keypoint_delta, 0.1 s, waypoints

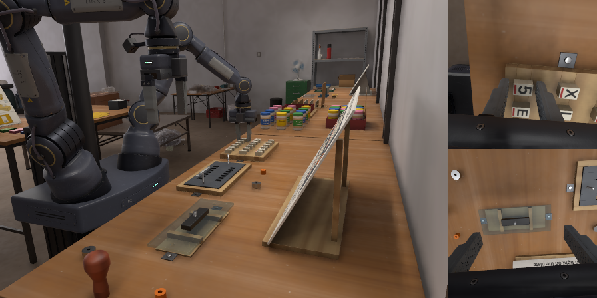R -123 106 709, 0 100 0, 37 0 93, 110. L 72 327 1379, 0 100 0, 92 0 -39, 36. Base. Camera 361, -1 26 97, 100 4 0

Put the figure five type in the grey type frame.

R501501499499499500499499500 L501500500478499509520499491 B500500500
